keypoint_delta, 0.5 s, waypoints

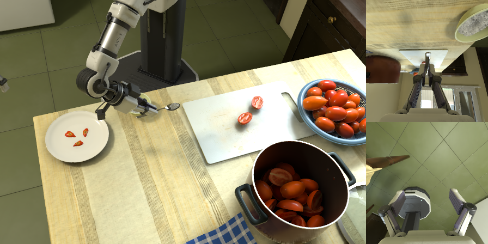R -588 974 823, 0 100 0, -90 0 43, 96. L -34 863 657, 68 71 17, -24 0 97, 6. Camera 1001, 6 81 58, 100 -7 0

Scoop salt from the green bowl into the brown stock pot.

R500500500501500499501500499 L583442458510499467500499477
